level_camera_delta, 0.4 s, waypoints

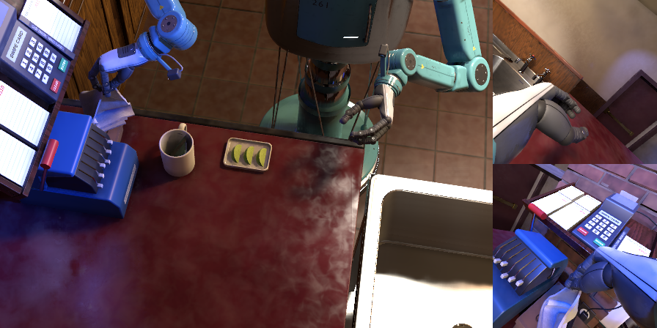R -315 1413 1019, -38 90 -20, -91 -40 -9, 0, tips 12 48 124, 21 44 123, 4 59 125. L 235 1462 953, -89 8 -45, -45 0 89, 30, tips 15 -24 124, 21 -69 125, 4 -69 126. Camera 1612, 0 86 51, 100 0 0

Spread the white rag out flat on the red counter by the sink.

R539408502502492525501t508533482i497480489m501487495 L500500500t500500500m500500500
